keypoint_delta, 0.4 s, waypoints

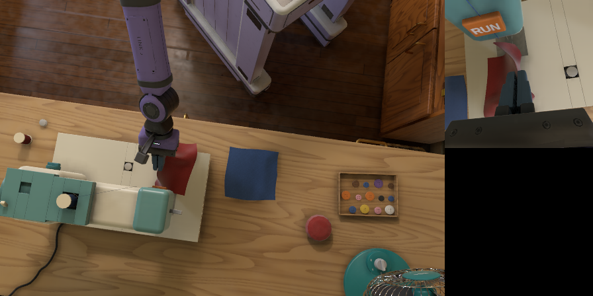R -158 1000 84, -10 70 -70, -99 1 15, 2. Camera 1149, 1 99 12, 100 -1 0

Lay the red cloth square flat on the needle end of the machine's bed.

R455523513504500500496500501
